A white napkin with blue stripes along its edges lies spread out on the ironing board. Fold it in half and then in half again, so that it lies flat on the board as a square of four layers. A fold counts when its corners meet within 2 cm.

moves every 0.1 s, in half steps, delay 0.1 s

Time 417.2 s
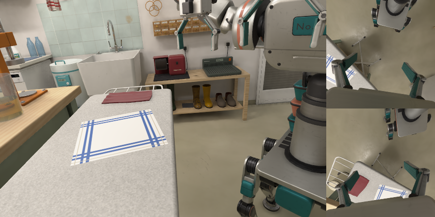C524 R530534447500600500569500427144e530479531 L567526378500600500569500428144e624478318

hold
R500506500 L500506500
R498516498502500498500e504504498 L498518498502500498500e500504496
R498534498e504518496 L498536496e497514492
R496550496e500536494 L496552494e491528485
R496564496502500498500e492554495 L496566494502500498500e485542479
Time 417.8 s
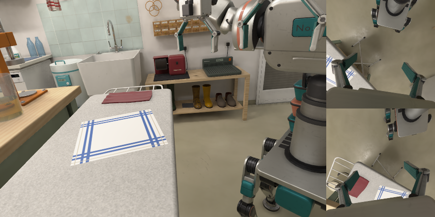C524 R530537447501600501569500427144e530480530 L567529378501600501569500428144e624478318

R498564498e487562493 L496564498e480548477
R500562500502500498500e485566493 L498564500502500498500e478550477
R500552498e483568493 L498554500e478548477
R500550498e483570493 L500552500e476550478
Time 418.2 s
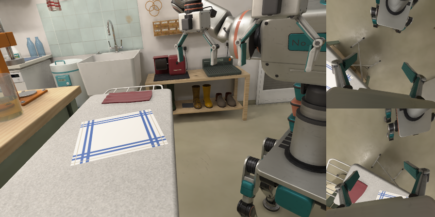C524 R529548446502600501569500427144e528490529 L566540377502600502569500428144e621486314

R500550500e482574493 L500550500e476550478
R500552502e482574493 L500550500e474552478
R498548500e482572493 L500548500e477548482
R500544500e483570493 L498548500502500498500e475552480
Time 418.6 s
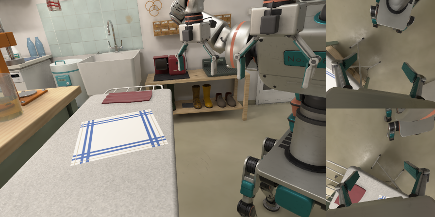C524 R529556446502600501569500427144e525503529 L566549377502600502569500428144e617495310

R502544500e481574491 L494566494506500494500e468570472
R502548502e479580491 L487590487511500487500e459598461
R500548502e479580491 L485600483515500485500e455612457
R500544502500500502500e482580493 L485600485515500485500e457616457
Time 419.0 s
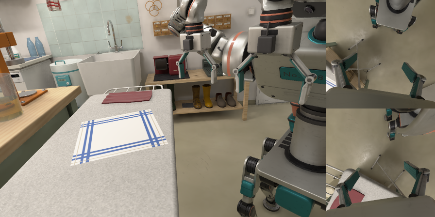C524 R530564446502600501569500427144e521516528 L565560376505600505569500428144e612507306

R502534502498500502500e490570495 L489586491513500487500e461606463
R502526502e498552496 L493566492509500489500e468586474
L496538496e481550485
R500506502
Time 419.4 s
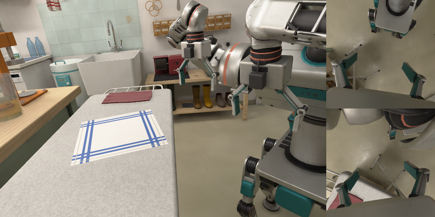C524 R530571446501600500569500427144e519529527 L563576374514598513569500428144e604526299

hold
hold
hold
hold
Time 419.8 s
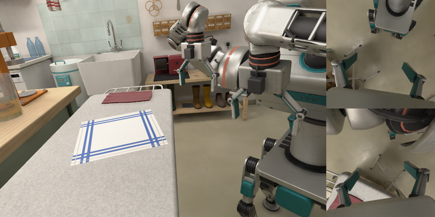C524 R530571447501600500569500427144e520530527 L563577374514598513569500428144e604527299

R492494495500508502491 L494496498500494502492
R481486487498518502467 L488488499496486504467
R462472471496536506500 L474476496493472509500
R443458458493552509460 L462466495489458511460
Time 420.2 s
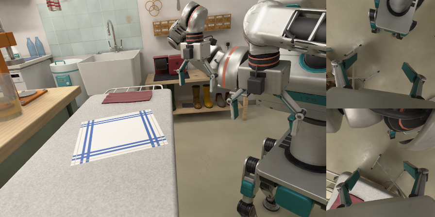C524 R528571446500600500566500425133e520529526 L562577374513598514571500430143e604527299

R424446445489570513469 L449456491487444517460
R413440436485582515463 L441452490487432521460
R407444428481588515500 L435454490490428525471
R409450422477590514480 L433460490492426527481e497484516
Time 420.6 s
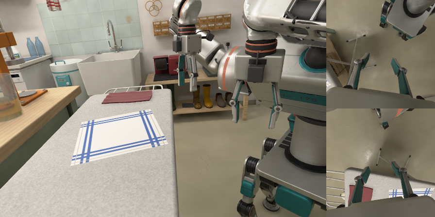C524 R517562438494600497534499406067e523517522 L554570373501600509589503454066e605521302

R410462416473592512500 L433468490496426528500e493492515
R412472414471592510490 L433476489498426528490e491496515
R416478411469590510500 L433482489502426530500e491498513
R418484411466590508494 L435486490504426532494e491504509
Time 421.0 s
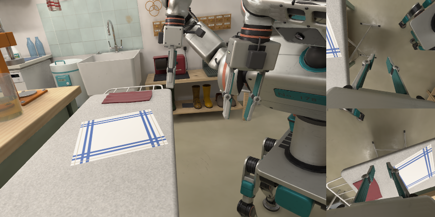C524 R501555424483598490482487403038e523506513 L543564371483599502599517496038e604518305

R418488407462588507500 L433490490508428534500
R420492407460588505485 L433492489510428535484
R422496407458586503500 L433494490513430537500
R423498405456586501500 L433496490517430537500
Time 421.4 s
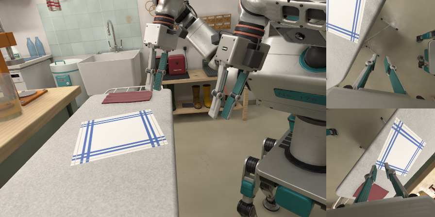C524 R487553409472595483437469429020e520500502 L531562369466594494586533538019e602519307

R423502405454584501500e470488436 L433498490521434539500
R421504403452584499500 L433500489523434541500
R421506403450582497500 L433502489525436542500
R423508403448580496500e463502432 L433502490527438542500e476540506
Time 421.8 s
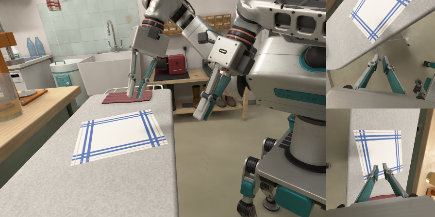C524 R474553393462590477413457478017e515496490 L520561368450586487555543572016e599523308

R425510405444578496500e452518435 L433504490531440544500
R425516403441578494500e450526435 L433508489535442546500
R425526403439576492500e447534431 L433514489537446548500e482536503
R427534403439574492500e443544428 L433520489537448546500e490516505
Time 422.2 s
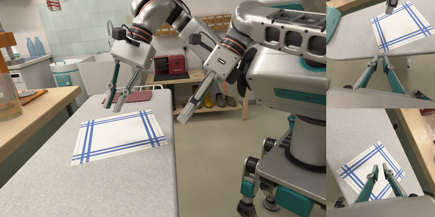C524 R461554376452583471414462533017e508498478 L508562366436574481514537592016e595530309

R436548408443566492500 L439526490535454544500e495502508
R444560416447558492500e446554438 L445532494533462540500e495504508
R457564431455544493500e450556449 L458536495528472532500e492504507
R468558444466534494500e459552461 L468534494524480524500e496504504
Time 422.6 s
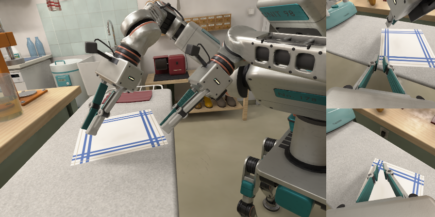C524 R450561360443576467435484574017e499504465 L497566364425561475480515597016e593532311

R480544465476522498500 L478526497515486517500e496500506
R487528479484514499500 L486514499509492511500e500494504
R493514488 L494506498504496506500
hold
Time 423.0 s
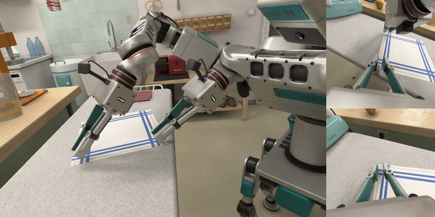C524 R445570353440571464448499585017e493512459 L492571364420554473469502595016e593532312

hold
hold
hold
R500502502 L500502500
R502508502 L502510500
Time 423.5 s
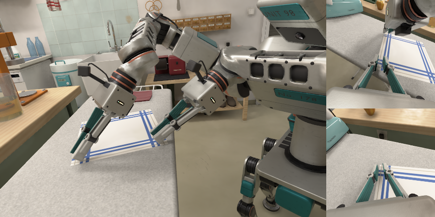C524 R445571352439571464449500586017e493512459 L492571364420554473469500595016e593532312

R502516502 L502518502502498500500
R502522502 L502524502
R502524502 L502526502
R502520502 L502522500
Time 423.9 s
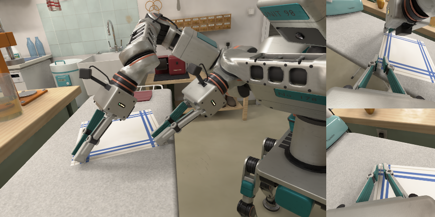C524 R445573352439571464449500586017e493513459 L492573364420554473468500595016e593533312

R500520500
R500518500502500496500 L502518500
L502516500
R500516500 L500514500
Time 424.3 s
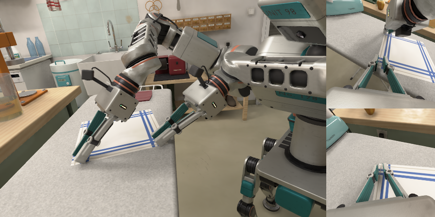C524 R445573352438569463448500586017e492513459 L493573364419552473468499595016e593534312

R500514500 L500512502
R498512502 L500510502
R498510504502500496495 L500508504500500496496
R496508506 L498508506
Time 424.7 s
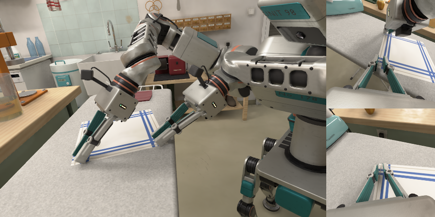C524 R445573352439570463448500586017e492513459 L493573364419552473468499595016e592534312

R494508506500500496491 L499506508500500496492
R495506508 L499506510
R496506506500500498497 L499504508500500496497
R496506506 L499506508
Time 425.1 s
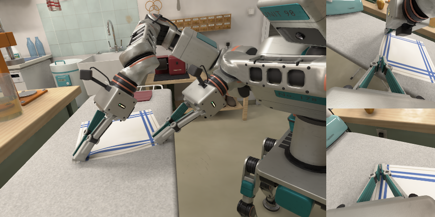C524 R445573353439570463448501585006e492513460 L492573365420553473468500595007e592534313

R496506506 L498504506
R496506506 L498506506
R494508506 L497506508
hold
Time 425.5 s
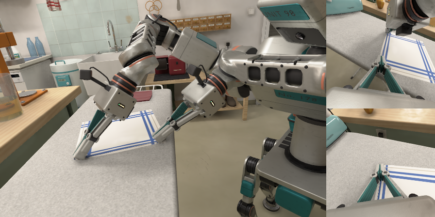C524 R444573354439570463448501586000e492514461 L492573365420553473468500595000e592533314

hold
R498508502
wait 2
R498502502 L500502502
R498496502 L500494502
R498486502 L500486502
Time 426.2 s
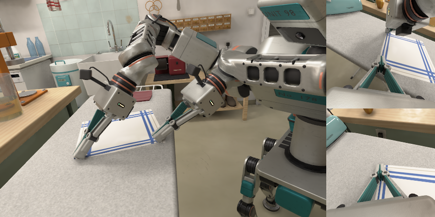C524 R444573354440570463448501585000e492514461 L492573366420553473468500595000e591533314

R498478500 L500476500
R500476498 L500476500
R500486498 L500484500
R500496500
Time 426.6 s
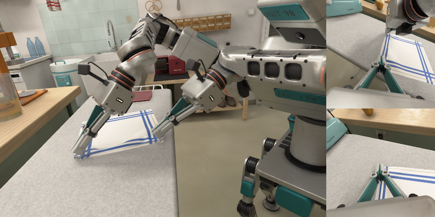C524 R444570355440571463448501586000e493512462 L492570366420554473468500595000e592531314

hold
L500500500
hold
hold
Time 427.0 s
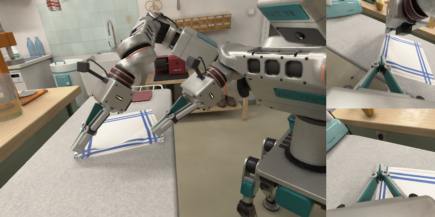C524 R444569355440571463448500586000e493512462 L492569366420554473468500595000e592531315

hold
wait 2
R500504500 L498504498
hold
hold
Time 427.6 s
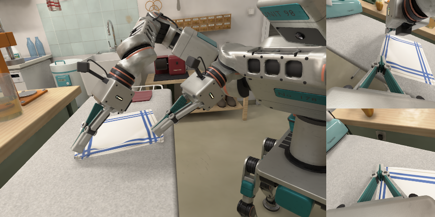C524 R444569355440571463448500586000e493512462 L492569366420554473468500595000e592531315

L500502500
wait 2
R498502498504504494506 L502502500500502502506
R496500496505508488522 L502502498500502502522
R493498492509516479500 L502500496500504504500
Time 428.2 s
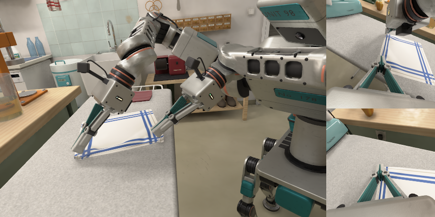C524 R444569355440571464449501586000e493512461 L492569366420554473468500595000e592531314

R493498492510520475500e500500446 L502500496498506506500
R493500492512524471500e498508436 L502500498499508508500
R495500490512526471500e491522432 L504502496497508508500
R495500490512526473500e487534431 L502502494499508508500
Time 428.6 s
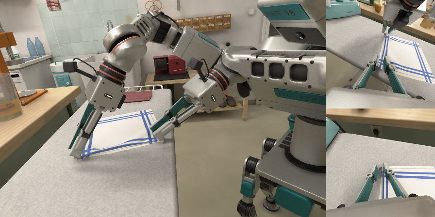C524 R443569354447581474458502591022e493511453 L492569366417551475471499596022e593532312

R497498488512524475500e473564428 L502500494499506508500
R499498488513516481500e462594436 L502500496498504506500
R496502494509514485500e458616445 L500500498498504504500e502506494
R494506502505510492500e467598462 L500502500498502502500e502506494
